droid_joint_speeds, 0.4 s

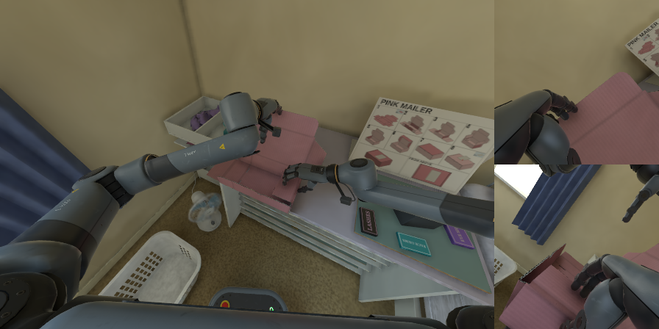R joints 43 82 -77 107 -21 24 82, 496 -153 843, 13 31 -94, 36 87 34, 46, tips 17 15 124, 26 78 124, 6 78 125, -15 79 121. L joints 54 37 -52 116 21 -69 56, 604 -48 1036, 37 -17 -91, -83 38 -41, 96, tips 17 13 122, 29 -107 123, 6 -108 124, -18 -107 121. Torso joints 609. Base. Head 3 48. Camera 128 4 1362, 67 4 -74, 5 -100 0

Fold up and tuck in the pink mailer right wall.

[0.00, 0.00, 0.00, 0.00, 0.00, 0.00, 0.00, 0.52, 0.000, -0.002, -0.003, 0.000, 0.000, 0.000, 0.000, 0.000, 0.000, 0.000, 0.000, 0.000, 0.22, -0.26, -0.04, -0.58, 0.05, 0.23, -0.11, 0.00, 0.000, 0.000, 0.000, 0.000, 0.000, 0.000, 0.000, 0.000, 0.000, 0.000, 0.000, 0.000, 0.000, 0.000, 0.000, 0.000, 0.00, 0.00]
